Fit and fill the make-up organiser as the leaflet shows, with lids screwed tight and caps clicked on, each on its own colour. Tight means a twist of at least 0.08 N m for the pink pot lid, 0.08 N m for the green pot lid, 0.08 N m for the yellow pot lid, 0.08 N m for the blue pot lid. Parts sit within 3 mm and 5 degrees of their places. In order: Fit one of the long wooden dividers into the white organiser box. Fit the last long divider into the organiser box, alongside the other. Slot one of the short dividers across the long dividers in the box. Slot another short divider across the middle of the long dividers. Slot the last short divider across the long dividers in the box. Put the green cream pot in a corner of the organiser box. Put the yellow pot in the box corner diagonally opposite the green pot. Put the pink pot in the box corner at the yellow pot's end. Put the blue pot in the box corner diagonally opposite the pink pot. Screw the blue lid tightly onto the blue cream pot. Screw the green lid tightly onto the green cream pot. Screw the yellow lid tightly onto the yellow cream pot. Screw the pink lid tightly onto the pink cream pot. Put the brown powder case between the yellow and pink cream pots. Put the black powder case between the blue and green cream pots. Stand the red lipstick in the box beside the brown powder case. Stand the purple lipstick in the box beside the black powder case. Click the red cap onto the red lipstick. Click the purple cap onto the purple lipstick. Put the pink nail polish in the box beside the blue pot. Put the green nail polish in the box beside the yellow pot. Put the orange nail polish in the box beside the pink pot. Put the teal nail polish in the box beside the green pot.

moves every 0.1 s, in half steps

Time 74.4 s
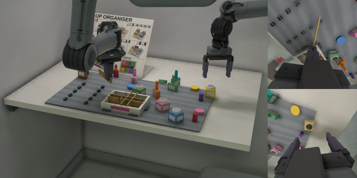C524 R595664663500600500599500514094e658577629 L479670660500600500589500546002e459614575

L518500458499534498500
L518500460500536500500
L518500458500536500500
L516500459500536500500
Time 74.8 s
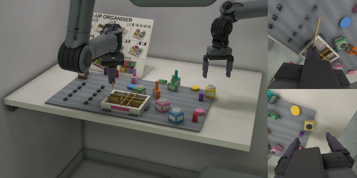C524 R595664663500600500599500514094e658577629 L483670651500600500598500520002e457612567

L516502459500536500500
L516502459500536500500
L516500460500536500500
L516500460500536500500
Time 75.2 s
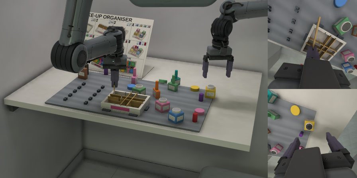C524 R595664662500600500599500514094e658577629 L486670642500600500600500492002e453609560

L514502461498532501500
L513502463498530499500
L513508470499526498500
L510516477500522500500
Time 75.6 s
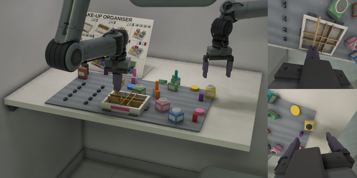C524 R595664662500600500599500514094e658577629 L489671634500600499596500471002e450606555

L505524486
L501526496500504500500
L501522498
L500514500
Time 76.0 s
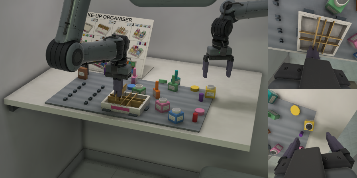C524 R595664662500600500599500514094e658577629 L490676633500600499595500468002e451606554

L498506501
hold
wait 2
L501500502
L499502502
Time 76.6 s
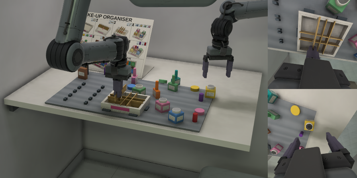C524 R595664663500600500599500514094e658577629 L489677633500600499595500468002e451606554

hold
L499504502
L501506502
L501506502
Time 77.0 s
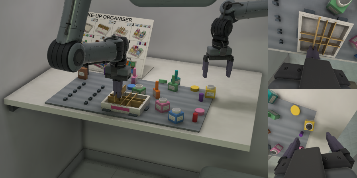C524 R595664662500600500599500514094e658577629 L489678634500600499595500468002e452606554

L500508500
L500508500
L499506498
L500504500
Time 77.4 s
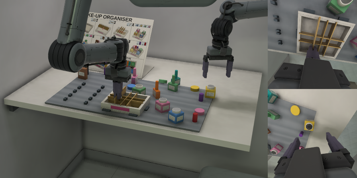C524 R595664663500600500599500514094e658577629 L489679634500600499595500468002e452606554

hold
L500502500
hold
hold
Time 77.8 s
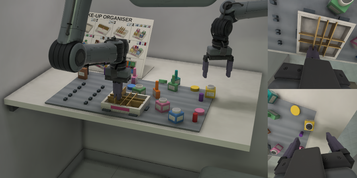C524 R595664663500600500599500514094e658577629 L489680634500600499595500468002e453606554

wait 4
L499500498
hold
hold
hold
L502502499
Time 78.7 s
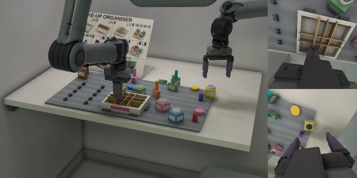C524 R595664663500600500599500514094e658577629 L489680633500600499595500468002e453606554

hold
L500504500
L500504500
L500506500
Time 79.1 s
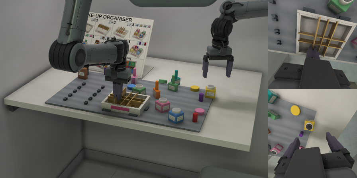C524 R595664663500600500599500514094e658577629 L489681633500600499595500468002e453606554

L500506500
L502506499
L500506500
L500508500
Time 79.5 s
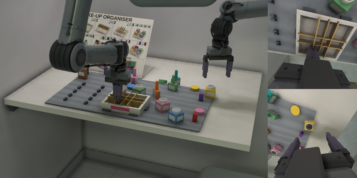C524 R594664663500600500599500514094e658577629 L489682633500600499595500468002e453607554

L502508499
L500506500
L500506500
L500506500
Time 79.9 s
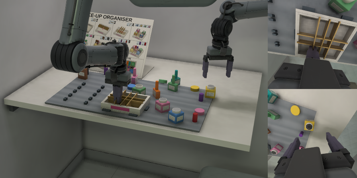C524 R595664663500600500599500514094e658577629 L489684633500600499595500468002e454607554

L500506500
L500506500
L500506500
L501504502
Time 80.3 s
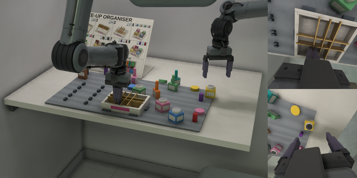C524 R595664662500600500599500514094e658577629 L489685633500600499595500468002e455607554

L500504500
hold
L500504500
hold
L500500500500500500500
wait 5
L500500500500500500514
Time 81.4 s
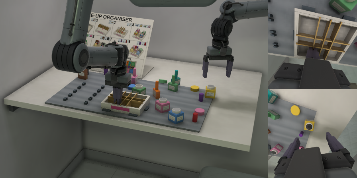C524 R595664663500600500599500514094e658577629 L489685633500600500595500468002e455607553

L500500500500500500512
hold
hold
hold
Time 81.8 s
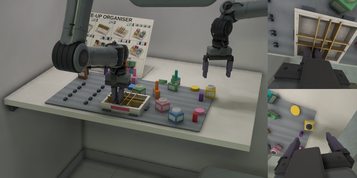C524 R595664663500600500599500514094e658577629 L489685633500600500595500468016e455607553

hold
hold
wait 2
L500492500
L500482500
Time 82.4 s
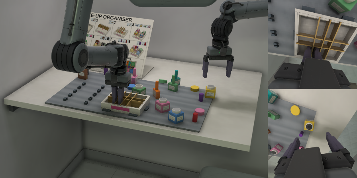C524 R595664663500600500599500514094e658577629 L489684633500600500595500468014e455607553

L500470500500502500500
L500464500
L500470500
L500480500
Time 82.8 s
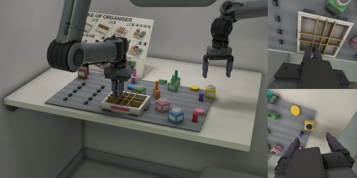C524 R595664663500600500599500514094e658577629 L489677633500600500594500467014e452606553

hold
hold
hold
L504498507500502500540
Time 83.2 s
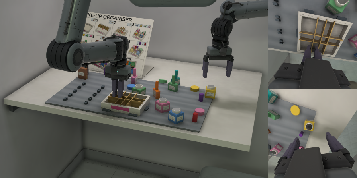C524 R595664662500600500599500514094e658577629 L489677633500600500594500467014e451606553

L510494516500504500540
L520488530500506500540
L529486540500508500540
L536486550500512500540
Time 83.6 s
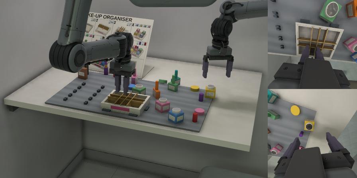C524 R595664662500600500599500514094e658577629 L494674641500600500592500462031e452609560

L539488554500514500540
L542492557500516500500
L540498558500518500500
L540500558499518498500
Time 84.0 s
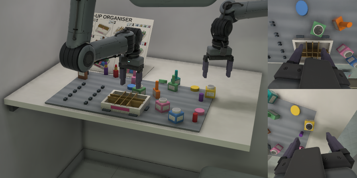C524 R595664663500600500599500514094e658577629 L502673652499600500587500451064e458614573

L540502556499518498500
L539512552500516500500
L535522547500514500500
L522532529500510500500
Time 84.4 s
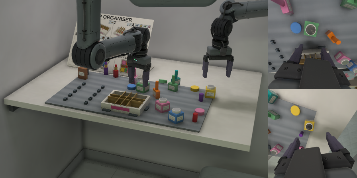C524 R595664663500600500599500514094e658577629 L511677664500600499580500440064e466616585

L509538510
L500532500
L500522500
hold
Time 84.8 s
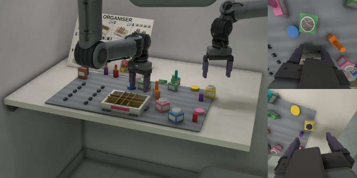C524 R595664662500600500599500514094e658577629 L512683665500600499580500440064e468616587

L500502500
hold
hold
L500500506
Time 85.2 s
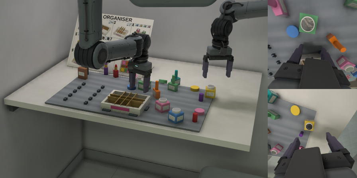C524 R595664662500600500599500514094e658577629 L512683665500600499580500440064e468616587

L499498513502498499500
L499496521
L499498527500496500500
L499498533
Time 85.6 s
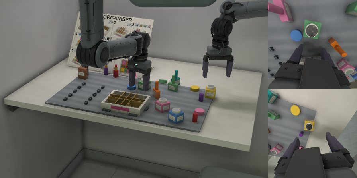C524 R595664662500600500599500514094e658577629 L512682670500600500581500442064e469616589

L501496537500496500500
L510498537
L517500535
L521500534
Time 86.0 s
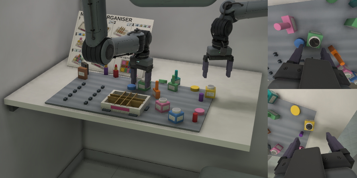C524 R595664663500600500599500514094e658577629 L514682677500600500582500443064e473615596

L521502532
L520502528
L516500521
L510500514
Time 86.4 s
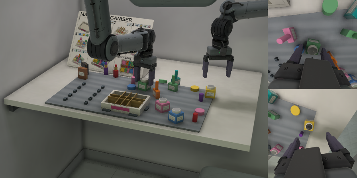C524 R595664663500600500599500514094e658577629 L518682683500600500582500443064e477614603

L506500509
L503500505
hold
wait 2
L500500500500500500460
